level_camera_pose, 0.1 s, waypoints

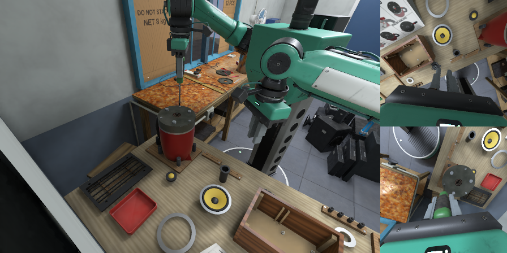R -28 233 636, 0 100 0, -9 0 -100, 29. L 189 305 361, 0 100 0, -26 0 97, 15. Base. Camera 602, 2 61 79, 100 -4 0
R493558409500600500491500400029 L547576340500600500474500597015 B500500500

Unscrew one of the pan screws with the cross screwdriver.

R493558409500600500435500424000 B500500499
